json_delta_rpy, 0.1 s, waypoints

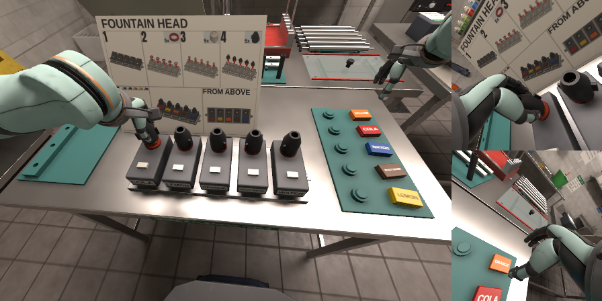R 678 -370 116, 0 0 -100, 96 -26 0, 59, tips 13 3 105, 18 75 105, 4 75 105. L 490 224 104, 0 0 -100, -96 -28 0, 31, tips 13 -17 105, 18 -59 105, 3 -61 105. Base. Head 5 37. Camera 227 8 404, 59 7 -81, 9 -100 -3

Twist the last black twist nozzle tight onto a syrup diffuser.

{"right": {"position": {"x": -0.2, "y": 0.0, "z": 0.2}, "rotation": {"roll": 0.1, "pitch": 0.2, "yaw": 0.5}, "grip": 0.74, "thumb": {"thumb_x": 0.1, "thumb_y": -0.2, "thumb_z": 0.0}, "index": {"index_x": 0.0, "index_y": 0.2, "index_z": 0.0}, "middle": {"middle_x": -0.9, "middle_y": 0.2, "middle_z": 0.0}}, "left": {"position": {"x": 0.3, "y": 0.6, "z": -8.5}, "rotation": {"roll": 0.1, "pitch": -0.1, "yaw": 0.0}, "grip": 0.20, "thumb": {"thumb_x": 1.0, "thumb_y": -17.0, "thumb_z": -4.0}, "index": {"index_x": -0.2, "index_y": 10.0, "index_z": -2.8}, "middle": {"middle_x": 0.3, "middle_y": 7.0, "middle_z": -1.8}}, "base": {"forward": 0.6, "left": -0.6, "turn_left": 0.0}, "head": {"pan": -0.6, "tilt": 0.0}}
